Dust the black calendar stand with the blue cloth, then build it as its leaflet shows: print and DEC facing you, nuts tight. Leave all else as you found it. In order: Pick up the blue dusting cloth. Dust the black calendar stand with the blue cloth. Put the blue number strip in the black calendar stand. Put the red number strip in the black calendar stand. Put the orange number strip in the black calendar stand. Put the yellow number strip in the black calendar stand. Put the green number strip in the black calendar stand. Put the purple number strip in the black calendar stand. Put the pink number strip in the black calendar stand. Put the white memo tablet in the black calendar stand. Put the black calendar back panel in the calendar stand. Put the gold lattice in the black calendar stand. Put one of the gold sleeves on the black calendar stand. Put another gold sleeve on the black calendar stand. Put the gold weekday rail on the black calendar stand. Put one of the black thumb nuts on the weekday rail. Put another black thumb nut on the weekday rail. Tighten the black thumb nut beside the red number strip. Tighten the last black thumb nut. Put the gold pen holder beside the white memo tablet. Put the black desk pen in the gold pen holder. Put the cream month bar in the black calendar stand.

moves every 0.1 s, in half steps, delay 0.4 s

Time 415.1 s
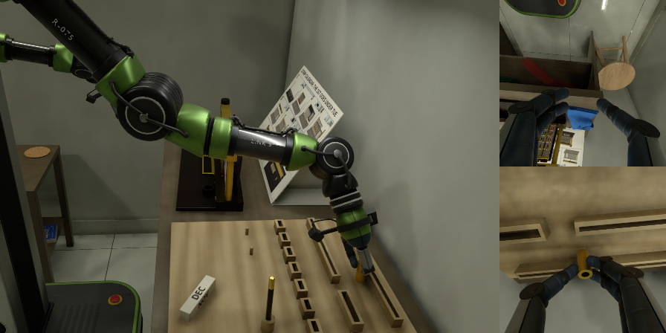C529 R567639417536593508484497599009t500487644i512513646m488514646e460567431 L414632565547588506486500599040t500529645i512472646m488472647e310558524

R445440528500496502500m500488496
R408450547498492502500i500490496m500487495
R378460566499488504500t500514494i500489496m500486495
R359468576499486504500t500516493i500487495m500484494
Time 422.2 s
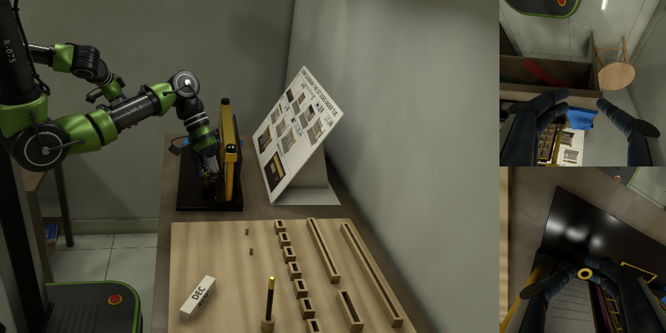C529 R481637491513598517441494580008t500487645i512511645m488512646e401592437 L414632565547588506486501599040t500529645i512472646m488472647e310558523

R500508498
Rt500513495i500491497m500487495
R500500500t500515494i500489496m500485494
Rt500516492i500488495m500484493
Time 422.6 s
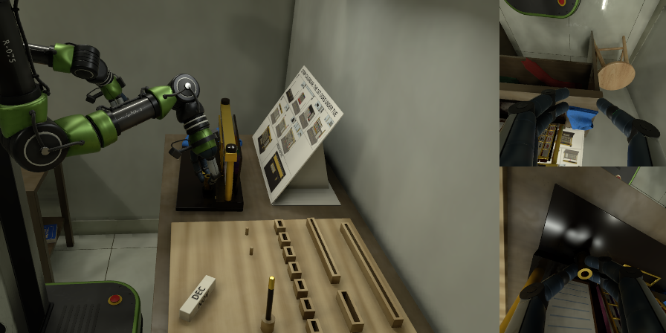C529 R481639491513598517441494580008t500487645i512511645m488512646e401592437 L414632565547588506486501599040t500529645i512472646m488472647e310558523

Rt500516493
hold
hold
hold
Rt500511496i500492497m500489496
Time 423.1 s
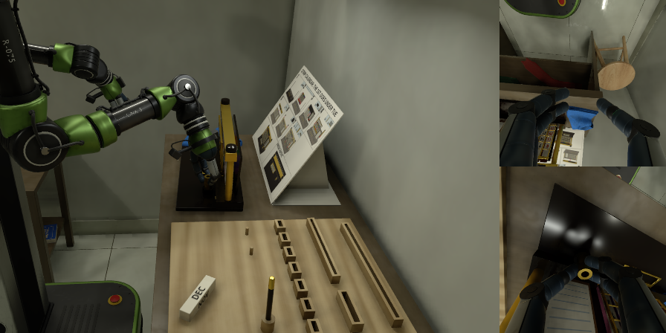C529 R482639491514598517441494580007t500487644i512511645m488512646e401592437 L414632565547588506486501599040t500529645i512472646m488472647e310558523

Rt500503499i500498499m500497499
R498500498t500499500i500501500m500501500
Rt500498500i500502500m500502500
Rt500497500i500503500m500503500
Rt500496500i500505500m500504500
R500500500t500488500i500514500m500512500
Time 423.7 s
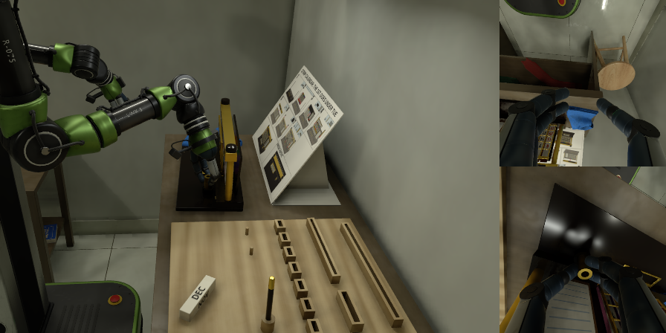C529 R482639491513598517441494580009t500486645i512512645m488513646e401592437 L414632565547588506486501599040t500529645i512472646m488472647e310558523

Ri500512501
Rt500492501m500508501
Ri500503501
R500494498m500501500
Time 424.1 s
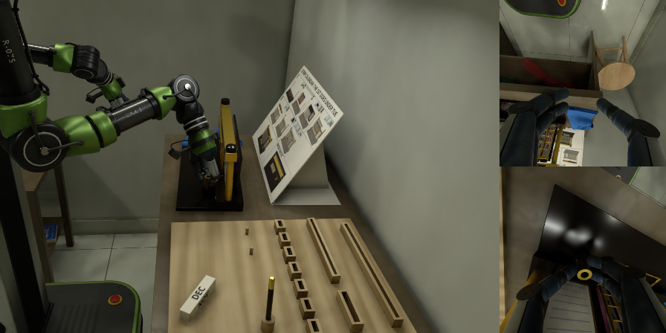C529 R481639491513598517441494580017t500482645i512516646m488517646e401592437 L414632565547588506486501599040t500529645i512472646m488472647e310558523

R497476494
R493454493
R485432494500502498500
R481424497
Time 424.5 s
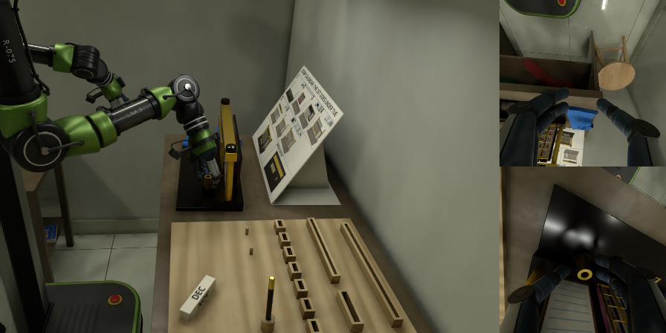C529 R481639491513598517441494580036t500473646i512526647m488527647e401592437 L414632566547588506486501599040t500529645i512472646m488472647e310558523

R489428495
R501442494500500502500
R507464495
R508482497
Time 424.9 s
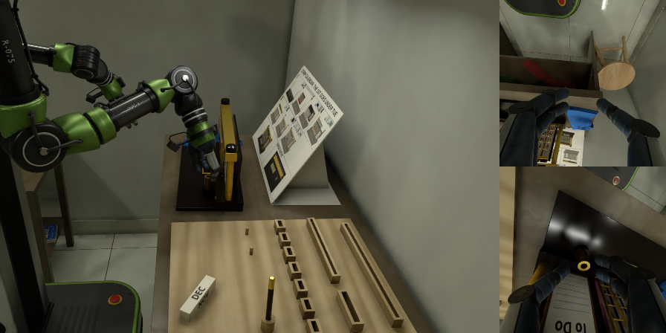C529 R480632491514597517441494581036t500473646i512526647m488526646e401592437 L414632565547588506486501599040t500529645i512472646m488472647e310558523

hold
hold
hold
hold
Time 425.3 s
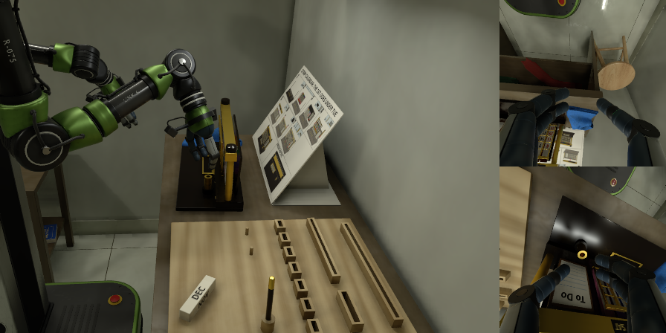C529 R480623490514598517441494581036t500473646i512526647m488526646e401592438 L414632566547588506486501599040t500529645i512472646m488472647e310558523

B495500500
B482501500
B467501500
B460502500
B464501500
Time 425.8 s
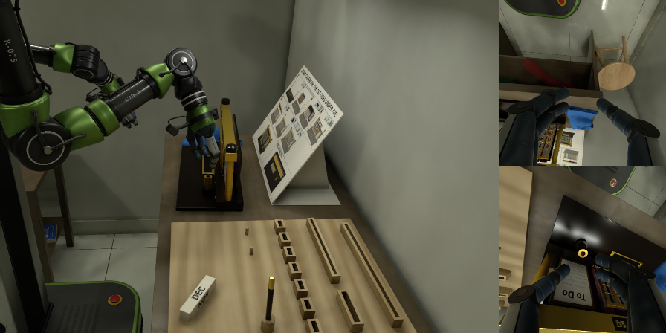C529 R480623490513598517441494581036t500473646i512526647m488526646e402592438 L414632565547588506486501599040t500529645i512472646m488472647e310558523

B478501500
hold
hold
hold
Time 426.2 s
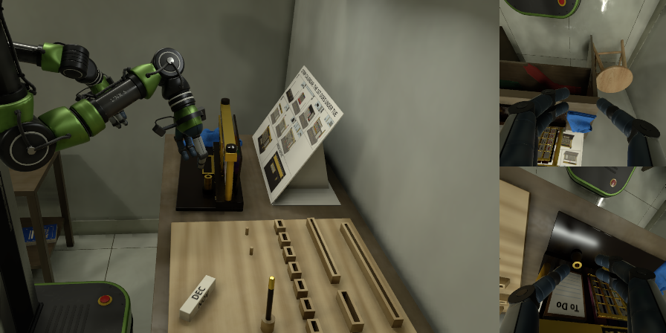C529 R470623489513598517441493581036t500473646i512526647m488526646e391592437 L403632564547588506486501599040t500529645i512472646m488472647e299558522

hold
hold
hold
hold
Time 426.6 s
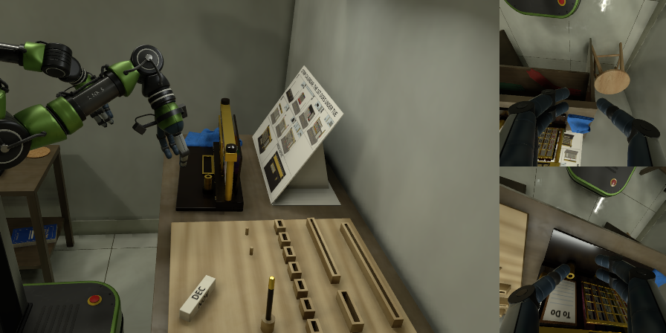C529 R463623488514597518441494581036t500473646i512526647m488526646e386592437 L397632564547588506486501599040t500529645i512472646m488472647e294559522

hold
hold
hold
hold
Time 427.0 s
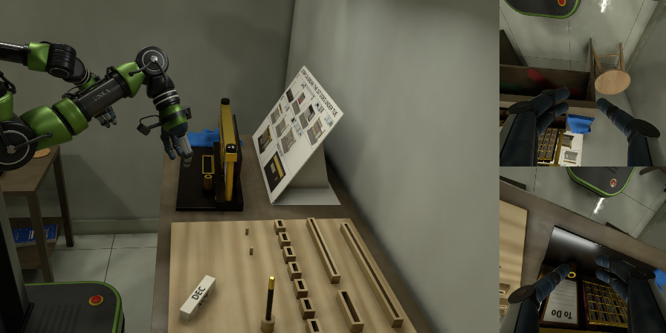C529 R464623488514598517441494581036t500473646i512526647m488526646e386592436 L397632564547588506486501599040t500529645i512472646m488472647e294558521

hold
R511516462499510504500t500502500i500498500m500499500
R528534425495522509500t500505500i500495500m500496500
R551554386494534515500
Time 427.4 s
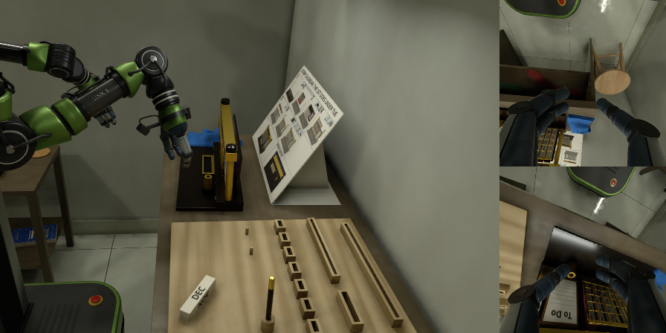C529 R464623488513598517441494581036t500473646i512526647m488526646e386592436 L398632564547588506486501599040t500529645i512472646m488472647e294558521

R568562367495544521500m500496500
R588562364497552525500t500507498i500495499m500496499
R605556368502560528500t500501500i500499500m500498500
R619546386508566531500
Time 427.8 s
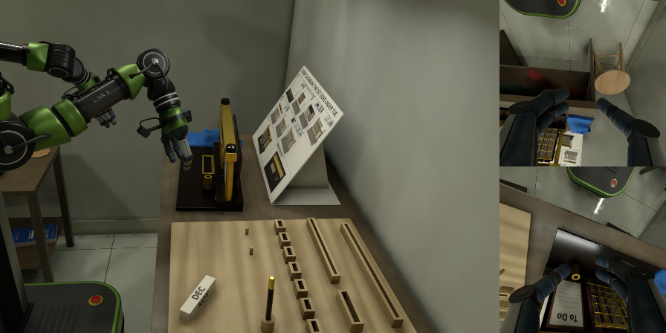C529 R465625484512598516445493583033t500474646i512525647m488526646e385592436 L397632564547588506486501599040t500529645i512472646m488472647e294558521

R630534403515570532500t500497501
R629518425520572529500i500501500
R625508442524572527500t500499500
R615498458529572522500
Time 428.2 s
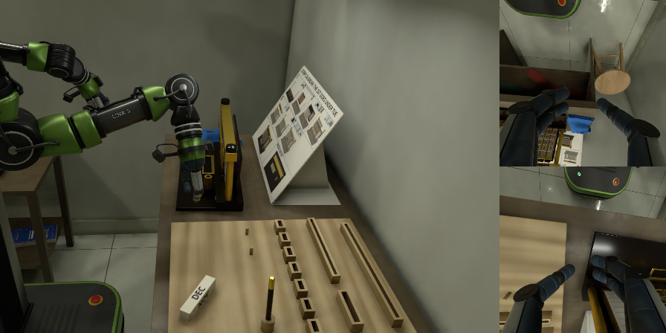C529 R478635464504599513469489594023t500480645i512520646m488521646e393591437 L397632564547588506486501599040t500529645i512472646m488472647e294558521

R603490469531574520500
R588486478532574516500
R576482481534574513500
R565482485534574509500
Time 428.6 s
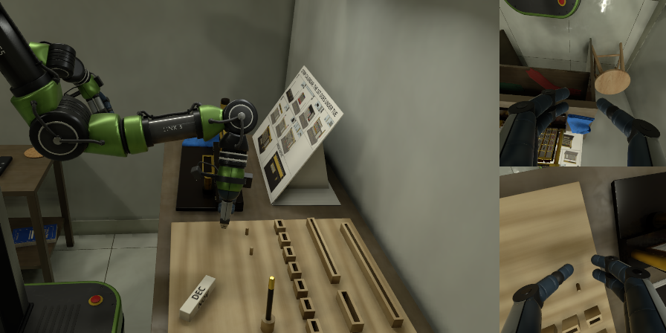C529 R498639451493597523509477597026t500478646i512521647m488521646e418583438 L398632564547588506486501599040t500529645i512472646m488472647e294558521

R557480486535574507500
R544478486535576505500
R536478485535576505500
R528476482537574505500
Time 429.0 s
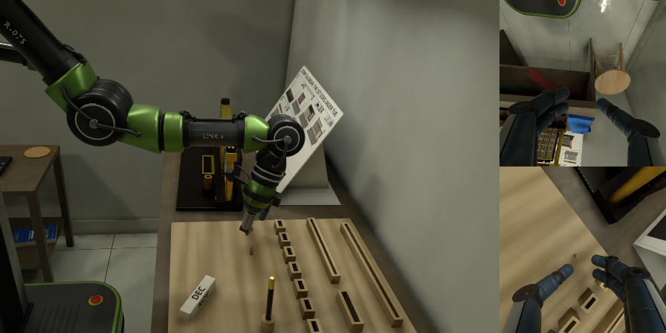C529 R513638447497591542548464580026t500478646i512521647m488521646e437572434 L398632564547588506486501599040t500529645i512472646m488472647e294558521

R519476477537574505500
R512476468539572505500
R503478461541572504500
R493478452545570504500
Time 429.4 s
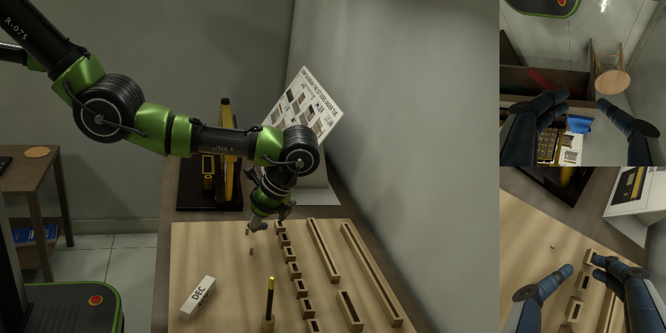C529 R522635446514581556576455547026t500478646i512521647m488521646e442568427 L398632564547588506486501599040t500529645i512472646m488472647e294558521

R486480443547568503500
R476480433551566503500
R469482424553564501500
R461484413554564498500
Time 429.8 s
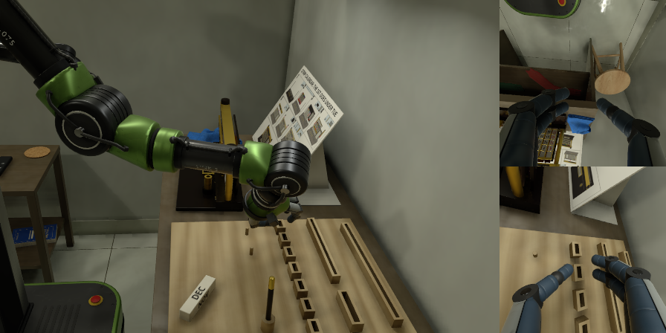C529 R525631441536570562588452504026t500478646i512521647m488521646e436573422 L398632564547588506486501599040t500529645i512472646m488472647e294558521

R452484404554562494500
R443486395553562490500
R433488386555562486500
R426492377554562482500
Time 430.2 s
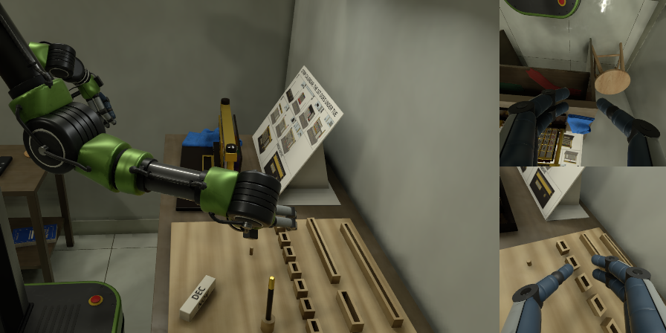C529 R523628432557555561582458460026t500478646i512521647m488521646e424580417 L398632564547588506486500599040t500529645i512472646m488472647e294558521

R423494367552562479500
R428498361549562475500
R440500359545560473500
R477502380535548477500
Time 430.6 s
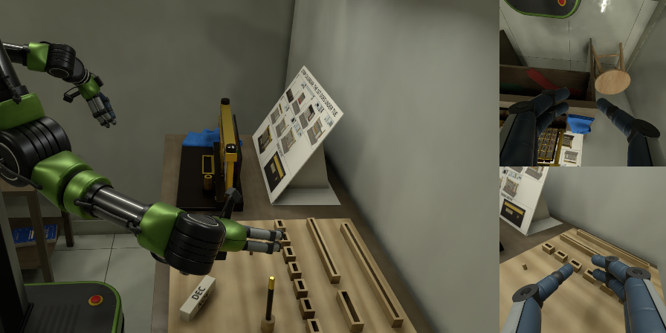C529 R516625416578536551561473425026t500478646i512521647m488521646e408586415 L398632564547588506486500599040t500529645i512472646m488472647e294558521

R511504410524534483500
R527502446512520488500
R521502475
hold
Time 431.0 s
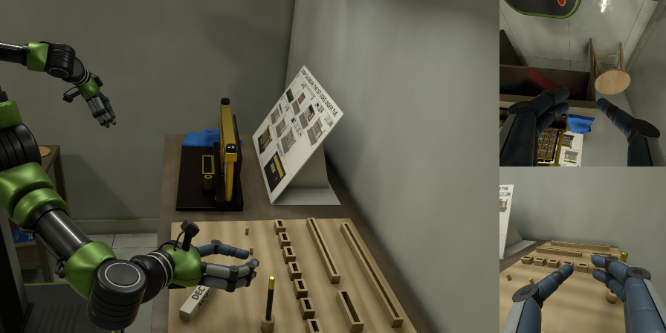C529 R505624394595515529530492405026t500478646i512521647m488521646e396589416 L398632564547588506486501599040t500529645i512472646m488472647e294558521

hold
hold
hold
hold
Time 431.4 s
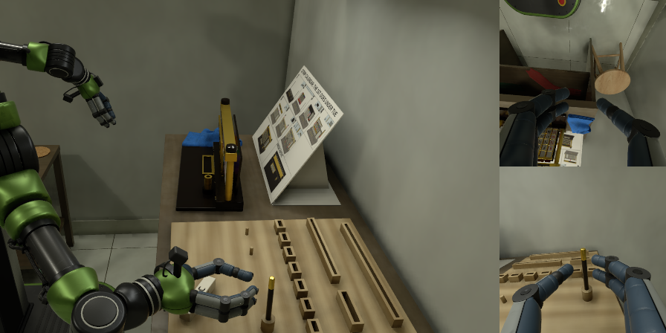C529 R507625381599504515515500401026t500478646i512521647m488521646e399588412 L398632563547588506486500599040t500529645i512472646m488472647e294558521

hold
hold
hold
R498498502
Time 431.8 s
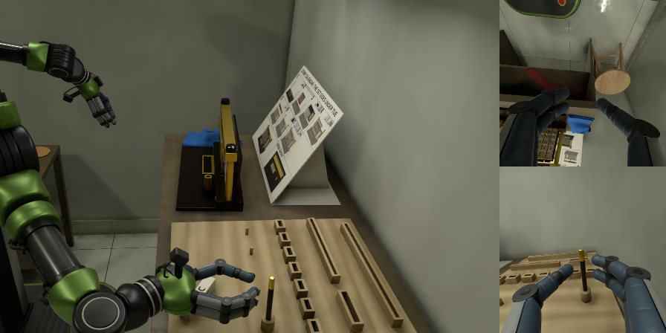C529 R507624381599504515515500401026t500478646i512521647m488521646e399588412 L398632564547588506486500599040t500529645i512472646m488472647e294558521

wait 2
R517500506500500498500
R536502509501500496500
R548502509501500494500
R548502509
R533500507
hold
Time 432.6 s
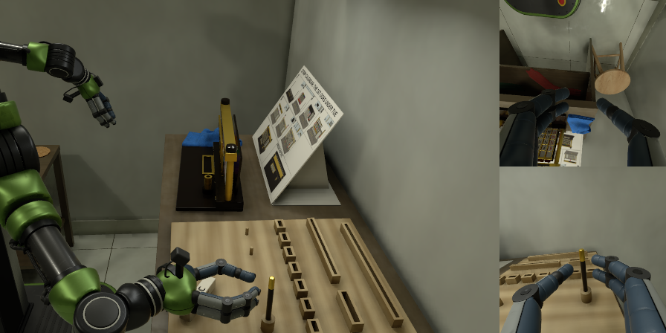C529 R509625382599503515515500401026t500478646i512521647m488521646e400588411 L398632564547588506486500599040t500529645i512472646m488472647e294558521

hold
R500498500
hold
hold
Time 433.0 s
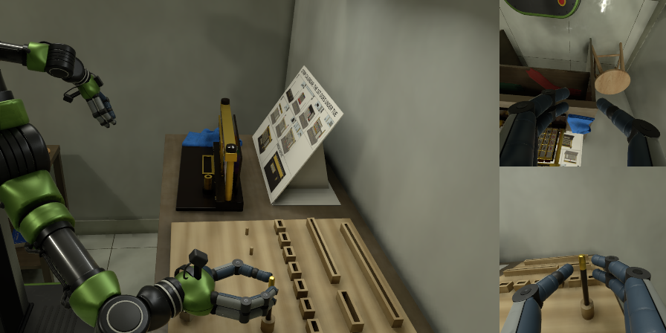C529 R515625383599501515515500401026t500478646i512521647m488521646e405586409 L398632563547588506486500599040t500529645i512472646m488472647e294558521

Rt500504500i500496500m500497500
Rt500505500i500495500m500496500
Rt500505500
Rt500505500i500495500m500496500
Rt500505500i500495500m500496500
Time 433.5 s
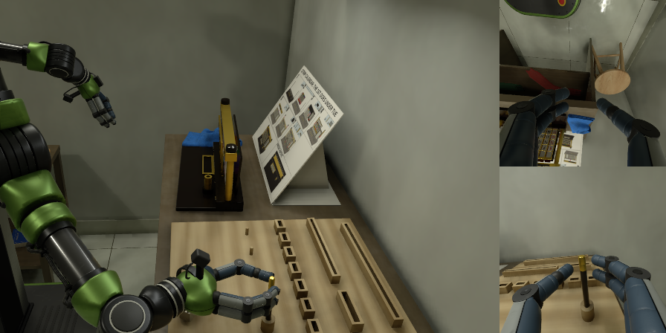C529 R516625383599501515515500401026t500478646i512521647m488521646e405586408 L398632564547588506486500599040t500529645i512472646m488472647e294558521

Rt500505500i500495500m500496500
Rt500505500i500495500m500496500
Rt500505500i500495500m500496500
Rt500501500i500499500m500496501
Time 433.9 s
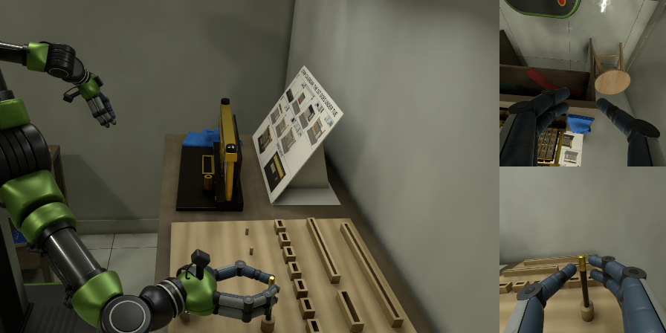C529 R516625383599501515515500401016t500483646i512516647m488517646e405586408 L398632564547588506486500599040t500529645i512472646m488472647e294558521

Ri500500499m500496500
R498494502t500504498i500496498m500499499
R498470502t500508497i500494498m500497498
R497444506t500511495i500492497m500495497
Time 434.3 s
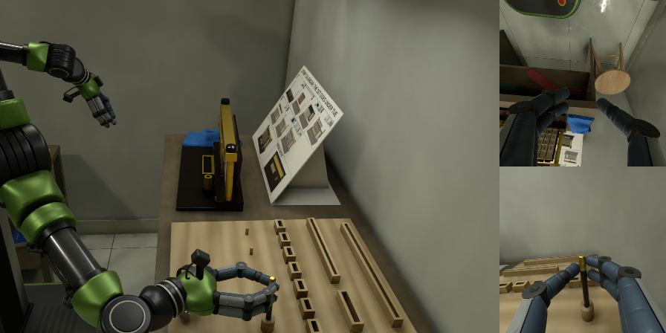C529 R516625383599501515515500401007t500488646i512512647m488513646e405586408 L398632564547588506486500599040t500529645i512472646m488472647e294558521

R485430536500496500500t500510496
R468430575500490500500i500492497
R450442616500482498500m500493497
R437450642500478498500
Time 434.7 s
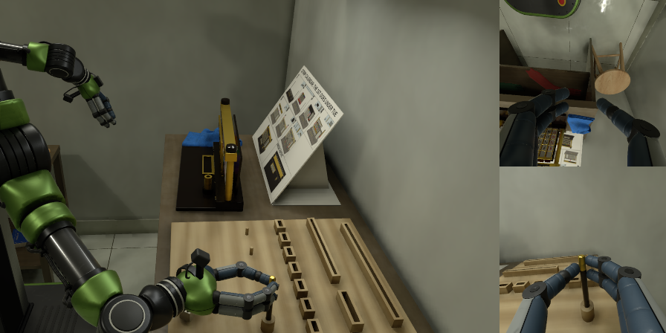C529 R516623383599501515515500401006t500489646i512512647m488512647e404586410 L398632563547588506486500599040t500529645i512472646m488472647e294558521

R431458657500474498500
R430464661500472500500
R430468663500468500500
R430472665500464502500
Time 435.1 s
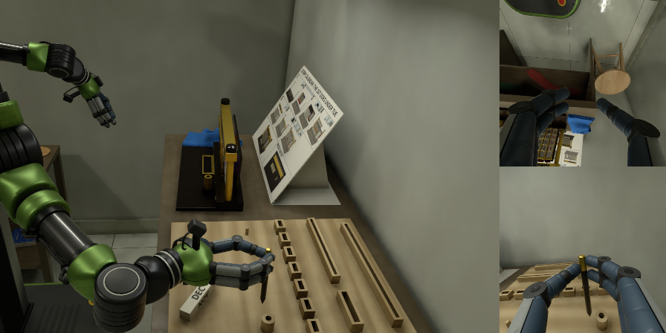C529 R512614392598502519519500402005t500489645i512511647m488512646e397589417 L398632563547588506486500599040t500529645i512472646m488472647e294558521

R430472665499456504500
R430474663497448506500
R437482666497448505500
R445490669496452501500
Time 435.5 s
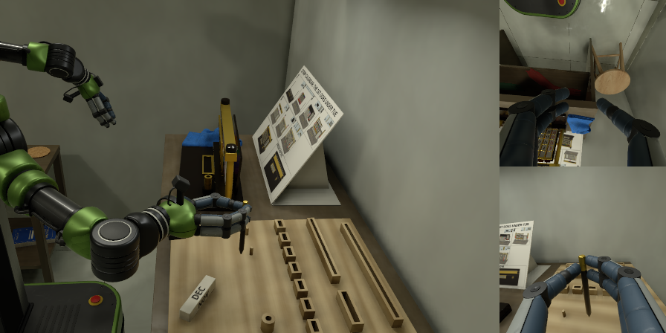C529 R502608417595502532532500405005t500489645i512511647m488512646e383592428 L398632564547588506486500599040t500529645i512472646m488472647e294558521

R456500674498458498500
R462506677500464498500
R468512676502468498500
R471516670502472500500
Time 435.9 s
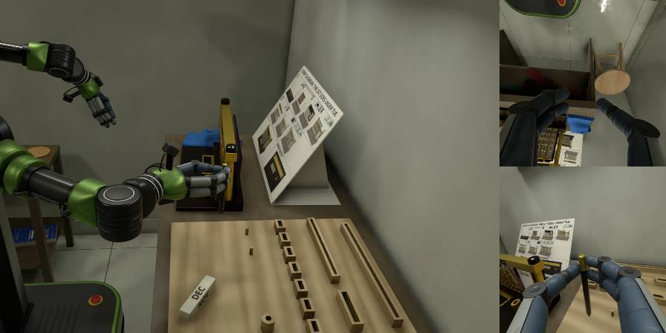C529 R491604443584505554554500416005t500489645i512511647m488512646e375592433 L397632564547588506486500599040t500529645i512472646m488472647e294558521

R475528639502478500500
R482534602502484500500
R490530560
hold
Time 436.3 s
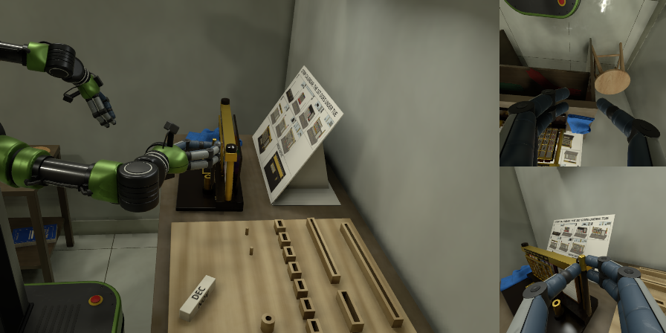C529 R484604471572505570570499428005t500489645i512511647m488512646e372592432 L398632564547588506486500599040t500529645i512472646m488472647e294558521

hold
R500502502500498500500
hold
hold
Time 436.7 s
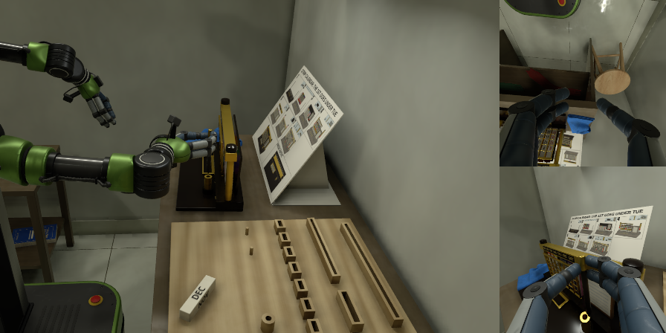C529 R480609490564504576576500436005t500489645i512511647m488512646e373592430 L398632564547588506486501599040t500529645i512472646m488472647e294558521

hold
R500504500502500500500
R500506498506500501500
R500510498508500501500
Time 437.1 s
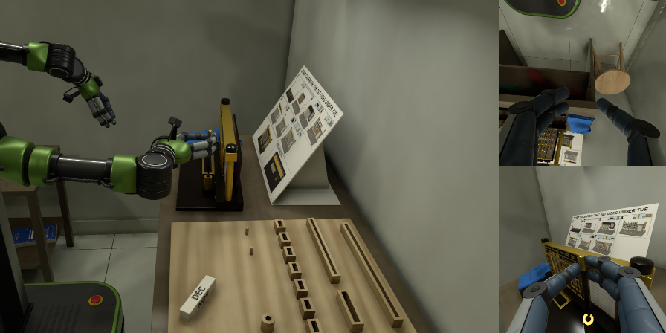C529 R480610491564504577577500436005t500489645i512511647m488512646e374592430 L398632564547588506486501599040t500529645i512472646m488472647e294558521

R499510496510500501500
R500512498508500501500
R500514498
R500514500
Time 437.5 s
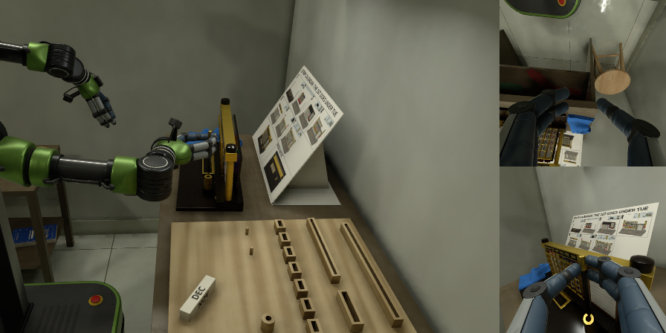C529 R480610491563503577577502437005t500489645i512511647m488512646e375592430 L398632564547588506486501599040t500529645i512472646m488472647e294558521

R500514500
R500514500
R500514500
R500516500t500508497m500493497
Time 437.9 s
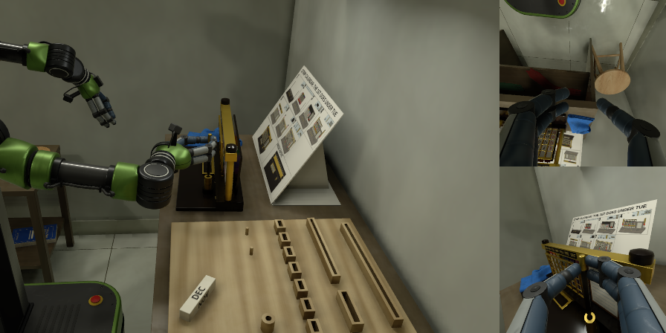C529 R480612491563500577577504437005t500489645i512511647m488512646e375592431 L398632564547588506486501599040t500529645i512472646m488472647e294558521

R500516500
R500516500
R498516500
R498514500
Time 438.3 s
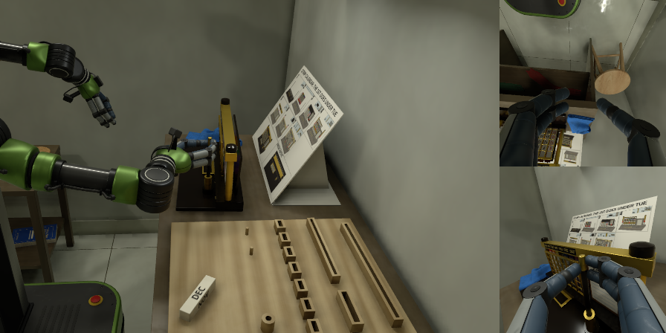C529 R480615491563500577577504437005t500489645i512511647m488512646e376592431 L398632564547588506486501599040t500529645i512472646m488472647e294558521

R498514500
R500516498
R500516498
R500516500
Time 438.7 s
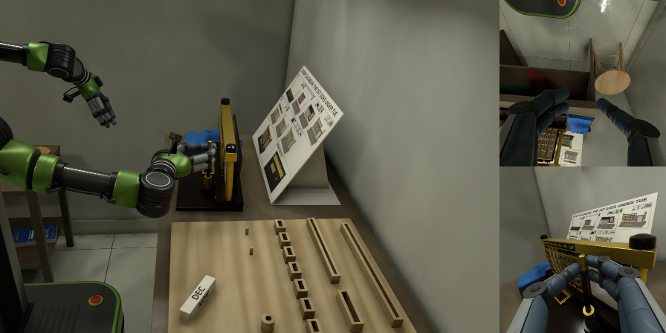C529 R480617491563500577577504437005t500489645i512511647m488512646e377592431 L398632564547588506486501599040t500529645i512472646m488472647e294558521

R500514500
R500516500
R500514500
R500514500
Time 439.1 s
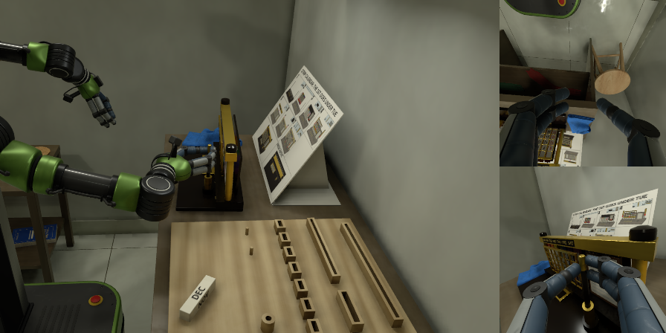C529 R480620491563500577577504437005t500489645i512511647m488512646e377592431 L398632564547588506486501599040t500529645i512472646m488472647e294558521

R500510500
hold
R500500500
hold
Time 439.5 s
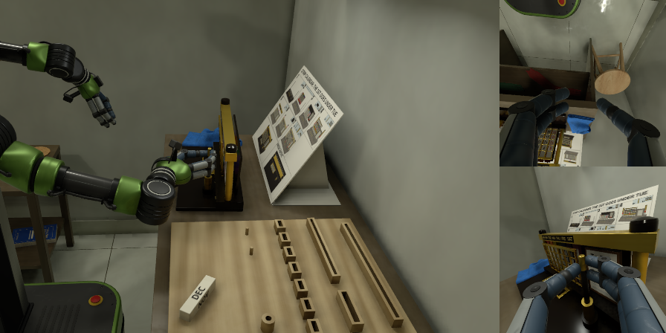C529 R480622491563500577577504437005t500489645i512511647m488512646e378592431 L398632564547588506486501599040t500529645i512472646m488472647e294558521

hold
hold
hold
R498500500
Rt500507497
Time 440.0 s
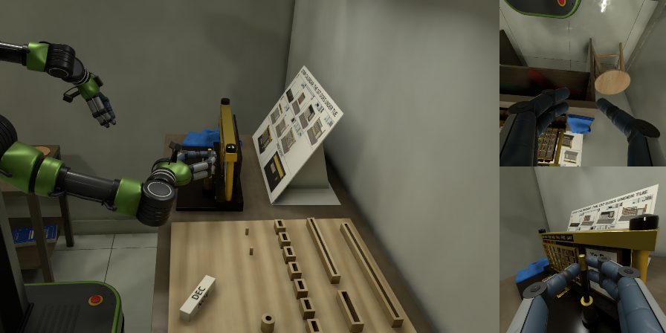C529 R481622491563500577577504437005t500489645i512511647m488512646e379592431 L397632564547588506486501599040t500529645i512472646m488472647e294558521

Rt500503499i500496499m500497499
Rt500499500i500501500m500501500
Rt500498500i500502500m500502500
Rt500497500i500503500m500503500
Rt500497500i500504500m500504500
Rt500491500i500508500m500508500
Rm500506500
hold
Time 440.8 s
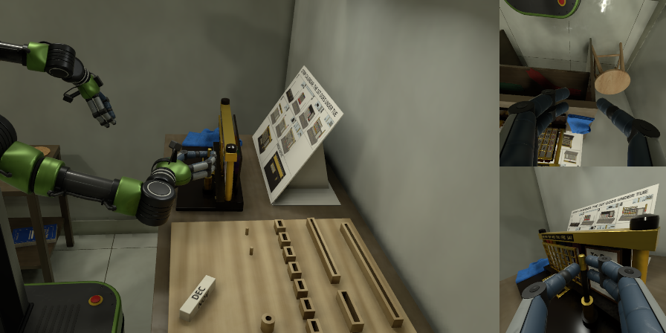C529 R480622491563500577577504437008t500487646i512513647m488513646e379592431 L398632564547588506486501599040t500529645i512472646m488472647e294558521

hold
hold
R488500488
R473500467
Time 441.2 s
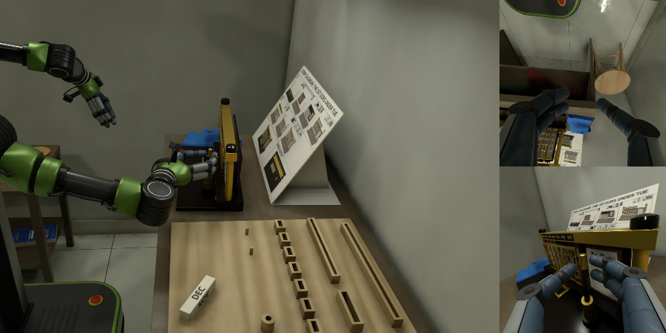C529 R480623491563500577577504437021t500480646i512519647m488519646e379592431 L398632564547588506486501599040t500529645i512472646m488472647e294558521

R463508437494496501500
R465520406486492504500
R499536393473484508500
R550554396457476510500
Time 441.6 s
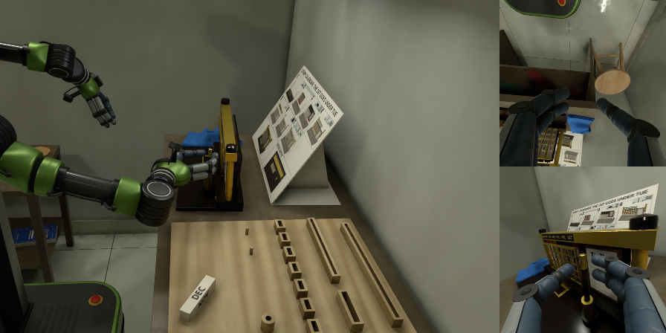C529 R480622490563500577577504437026t500478646i512521647m488521646e378592431 L398632564547588506486501599040t500529645i512472646m488472647e294558521

R598562407443470508500
R630562417432468506500
R643548423427468500500
R645530425426468492500
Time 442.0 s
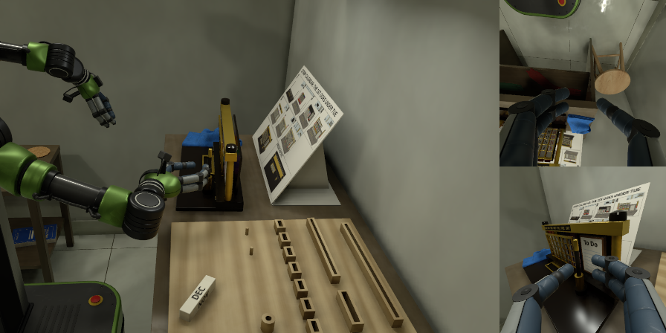C529 R476626477559508580580501440026t500478646i512521647m488521646e375592431 L397632564547588506486501599040t500529645i512472646m488472647e294558521

R639510424427468486500
R630496419429468482500
R614488409430464480500
R601486399432460479500
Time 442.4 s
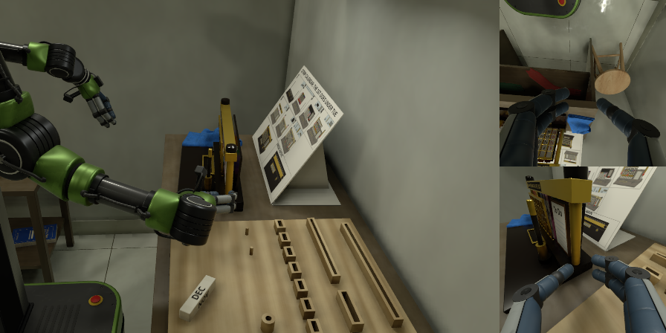C529 R495636464545537581589484458026t500478646i512521647m488521646e400590427 L398632564547588506486501599040t500529645i512472646m488472647e294558521

R581486390435456483500
R562490382436454487500
R537494378436450491500
R515498379436448493500
